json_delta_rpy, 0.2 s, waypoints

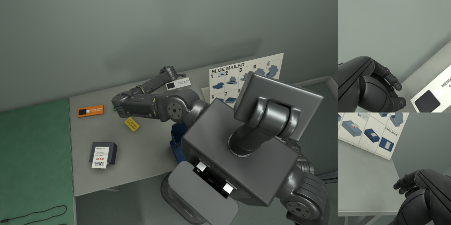R 380 -212 909, 14 14 -98, 93 34 18, 76, tips 13 -5 105, 18 84 105, 4 84 105, -10 84 102, -23 83 88. L 333 513 915, 0 0 -100, -59 -80 0, 6, tips 13 -29 104, 18 -53 106, 4 -42 105, -10 -55 102, -23 -44 91. Base. Camera -165 43 1947, 29 28 -92, 65 -76 -3

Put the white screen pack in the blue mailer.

{"right": {"position": {"x": 0.1, "y": -0.1, "z": 0.0}, "grip": 0.94, "thumb": {"thumb_x": -0.1, "thumb_y": 0.0, "thumb_z": 0.0}, "index": {"index_x": 0.0, "index_y": 0.3, "index_z": 0.1}, "middle": {"middle_x": -0.8, "middle_y": -0.2, "middle_z": 0.1}, "ring": {"ring_x": 0.0, "ring_y": -0.4, "ring_z": 0.0}, "little": {"little_x": 0.1, "little_y": -0.3, "little_z": 0.3}}, "left": {"position": {"x": 0.5, "y": -0.2, "z": -0.3}, "grip": 0.02, "thumb": {"thumb_x": 0.0, "thumb_y": -1.5, "thumb_z": 0.0}, "index": {"index_x": 0.0, "index_y": 3.6, "index_z": 0.0}, "middle": {"middle_x": 0.0, "middle_y": -4.0, "middle_z": 0.0}, "ring": {"ring_x": 0.0, "ring_y": 3.5, "ring_z": 0.0}, "little": {"little_x": 0.0, "little_y": -2.5, "little_z": 0.0}}, "base": {"forward": 0.1, "left": 0.0, "turn_left": 0.0}}
